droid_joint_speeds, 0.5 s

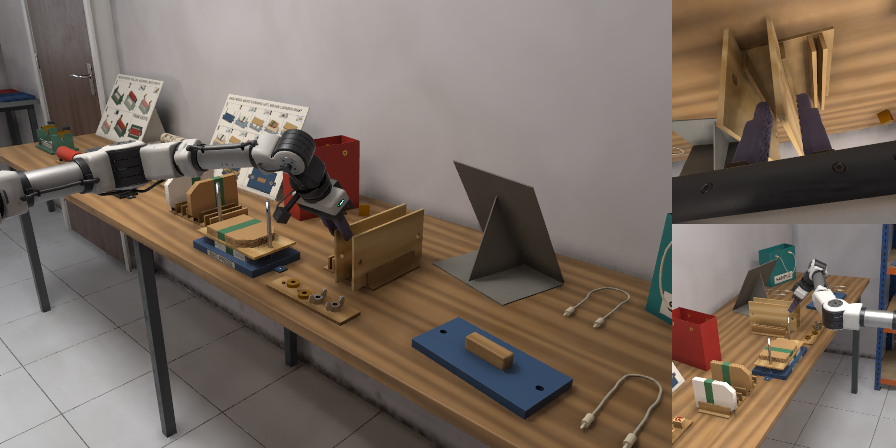R joints 4 89 82 79 -59 -85 -67, 790 -440 118, 51 -14 -85, 27 96 0, 25. Torso joints 555. Base. Camera -130 -950 550, 81 46 -37, 49 -87 -1

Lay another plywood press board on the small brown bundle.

[0.00, 0.01, -0.01, 0.00, 0.00, -0.01, 0.00, 1.00, 0.000, 0.000, 0.000, 0.000]
